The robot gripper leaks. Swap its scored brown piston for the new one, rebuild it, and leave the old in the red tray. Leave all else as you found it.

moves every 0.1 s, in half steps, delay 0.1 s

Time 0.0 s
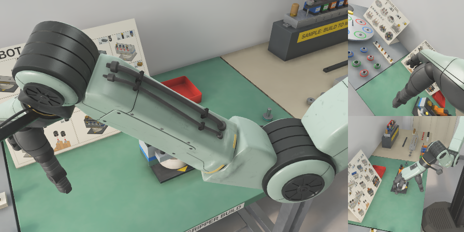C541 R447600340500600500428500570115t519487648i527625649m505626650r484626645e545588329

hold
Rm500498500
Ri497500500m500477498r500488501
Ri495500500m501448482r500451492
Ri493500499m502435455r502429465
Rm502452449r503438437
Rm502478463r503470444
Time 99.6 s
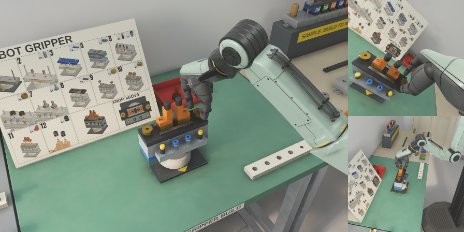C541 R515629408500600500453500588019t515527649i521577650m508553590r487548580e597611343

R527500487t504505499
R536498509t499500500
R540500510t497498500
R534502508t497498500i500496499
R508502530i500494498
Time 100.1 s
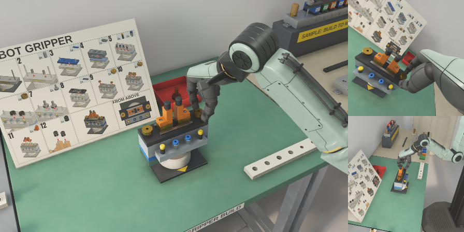C541 R522629406500600500453500588013t521536649i520582651m508553590r487548580e604612339

R479500542t499499500
R470502518i500499500
R468502489i500501501
R466500482
R466500482t508505500
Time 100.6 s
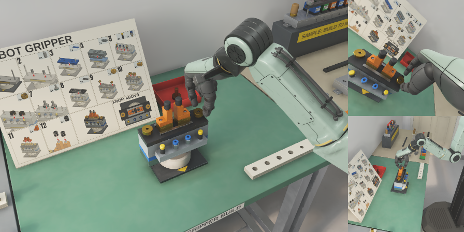C541 R518629410501600500453500588016t513530649i521577650m508553590r487548580e599612343

R487500471t510509500
R512500467t508511499
R527500487t503506499
R534498508t499500500
R540500510t497498500
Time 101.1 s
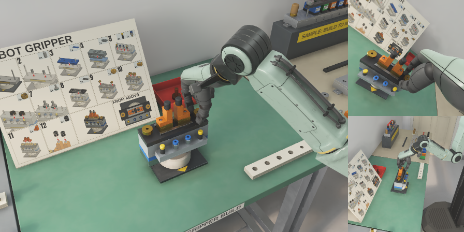C541 R517629404500600501453499588010t522537649i521579651m508553590r487548580e601612340

R536502504
R517502517i500494498
R497500525i500494498
R491500518i500499499
Ri500501500
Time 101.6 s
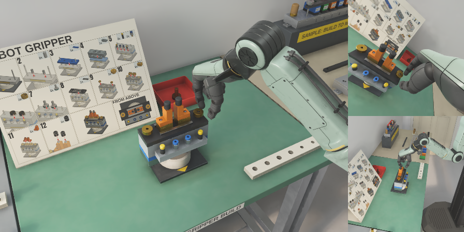C541 R523629409500600500453500588011t520535649i521577650m508553590r487548580e603612340

Ri500502501
hold
hold
R492500511
R483502520
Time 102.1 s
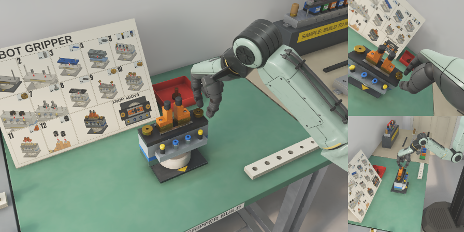C541 R522629410500600500453500588012t520535649i521578650m508553590r487548580e601612341

R478500506
R475500484
R467500481t503502500
R463498483t507503500
R480500473t510507500
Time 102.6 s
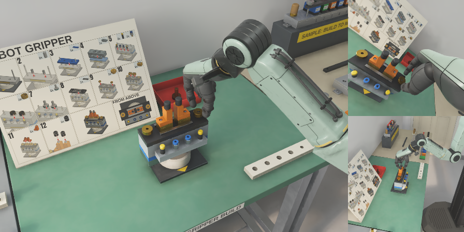C541 R517629410501600500453500588018t512529649i521578650m508553590r487548580e598611343

R506500465t510511499
R526500482
R534498508t500501500
R539500511t497498500
R538502506i500496499
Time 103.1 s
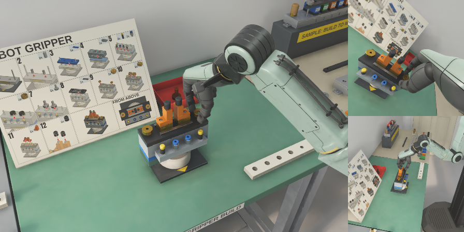C541 R520629406500600501453499588012t522537649i521582651m508553590r487548580e603612340

R512502524i500494499
R482500544i500494499
R469500525i500498500
R469502492i500501500
R466500482
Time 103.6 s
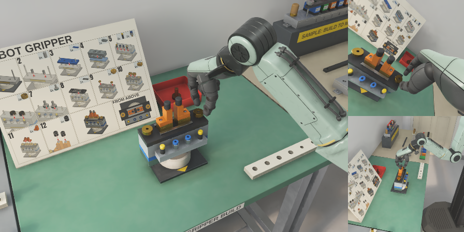C541 R519629411500600500453500589013t515532649i521577650m508553590r487548580e599612342

R465500484t507504500
R481500471t510508500
R506500465t510512499
R525500483t505507499
R532500506t499501500
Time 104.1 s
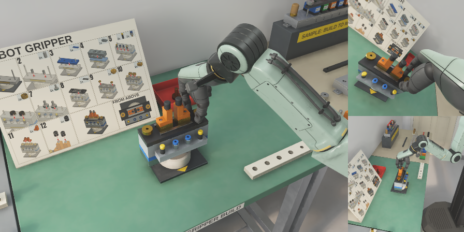C541 R515629405500600500453500588011t521535649i521578650m508553590r487548580e599612341

R538500508t497498500
R538500506i499496499
R514502525
R482502544i500494499
R469500525i500499500
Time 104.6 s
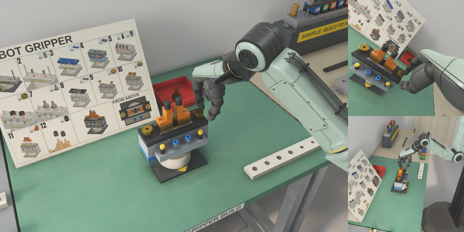C541 R523629408500600500453500588012t520535649i520578650m508552590r487548580e603612340

R470500493
R467500481i500501500
R464500481t507504500
R481500471t510508499
R506500465t510511499
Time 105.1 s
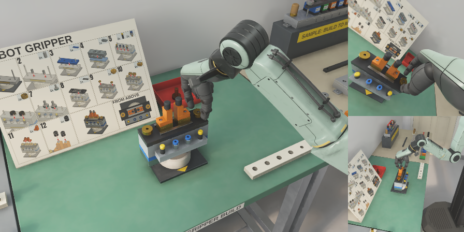C541 R515629408500600500453500588018t516528649i521578650m508553590r487548580e598611342

R525500483t504507499
R534498508t499500500
R539500511t497498500
R538502506
R512502524i500495499
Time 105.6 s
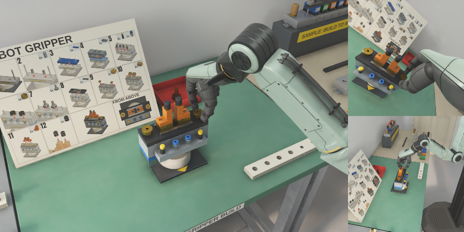C541 R521629406500600500453499588012t521536648i521582651m508553590r487548580e603612340

R482500544i500495499
R469500525i500499500
R469502492
R467500481t503502500
R464500481t508504500
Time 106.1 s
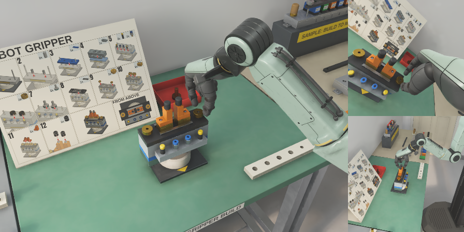C541 R518629410501600500453500588016t512530648i521578650m508552590r487548580e598611343

R481500471t511507500
R503500462t514510500
R521500481t507507499
R532500506t500501500
R541500512t496499500
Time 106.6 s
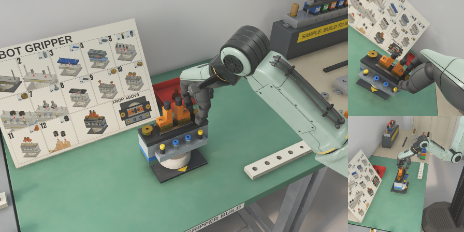C541 R517629405500600501453499588011t524537648i521580650m508553590r487548580e601612340

R541502505t496498500
R523502512i500494499
R499500524i500494499
R492500521i500499500
hold
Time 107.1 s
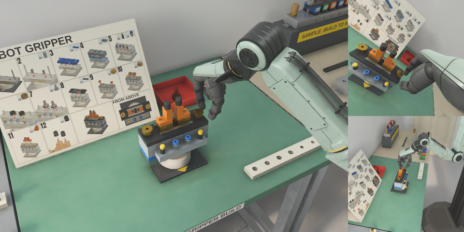C541 R523629409500600500453500588011t520535648i521577650m508553590r487548580e602612340

hold
R501498498
hold
hold
R500484503
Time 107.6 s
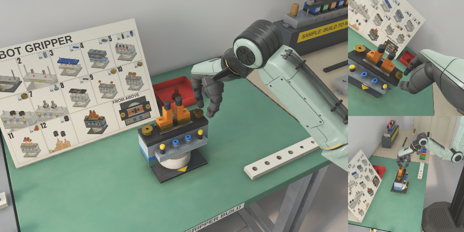C541 R523629410500600500453500588011t520535648i521577650m508553590r487548580e602612340

R503466502
R504458501
R500454500
R491438496
R477422491500500497500
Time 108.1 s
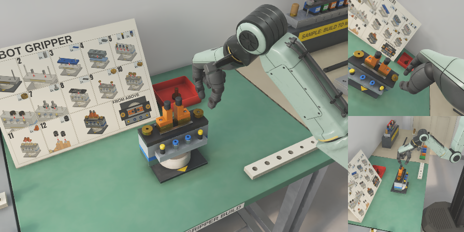C541 R523621410500600500453499589011t520535648i521577650m508553590r487548580e599612343

R454434478503500490500
R432456468507500483500
R413482456509500477500
R404500452511500475500
R401510449511500478500
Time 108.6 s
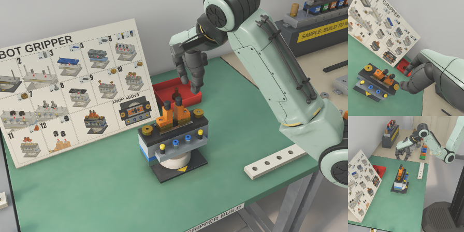C541 R509607403511599506454500589011t520535648i521577650m508553590r487548580e579607349

R404514452511500478500
R412526455511500478500
R422542460510498480500
R444566471505498489500
R466582482
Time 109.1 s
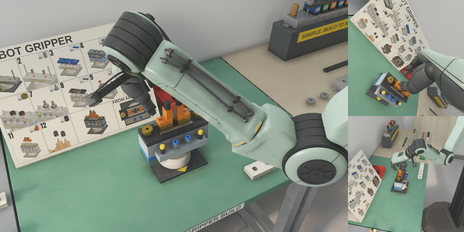C541 R484614389534593517454501589011t520535648i521577650m508553590r487548580e558598343

R486572492
R500550497500500503500
R512528491
R519510484
R524500498
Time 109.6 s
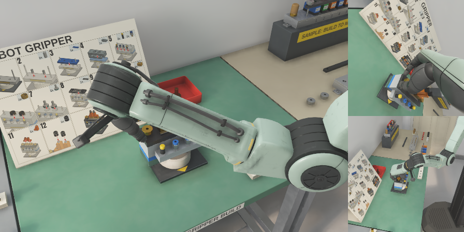C541 R482628387534592517454500589011t520535648i521577650m508553590r487548580e561600341

R527500517
R532500521
R540502517
R522502524i499496499
R494502535
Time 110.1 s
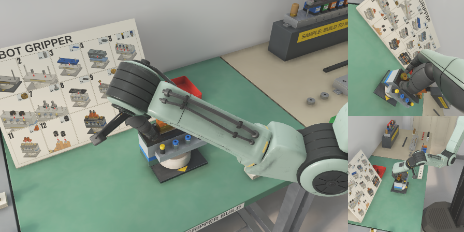C541 R488629390533593517454500589013t520535648i521582651m508553590r487548580e568603342

R473500520
R468502494
R463500490t503504500
R459498495t506508499
R481498479t507511499
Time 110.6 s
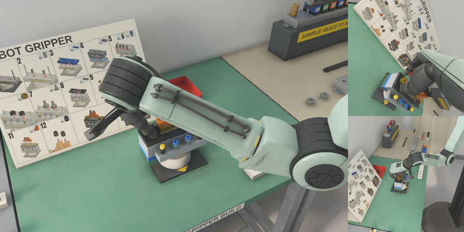C541 R483629392534593517454500589020t516526650i520578650m508552590r487548580e561599343

R512500457t505512498
R529500474t501504499
R531498505t499499500
R531498518
R538502516i500498500
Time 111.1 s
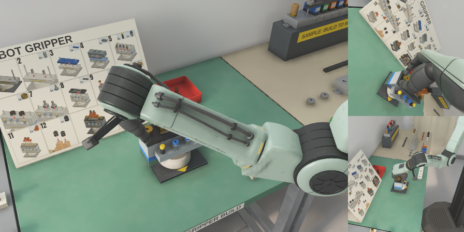C541 R485628387533593518454499589010t521537648i521580650m508553590r487548580e565602341

R519502524t499498500
R494500535i500495499
R476500519
R469502495i500499500
R462500492t502504500i500501500
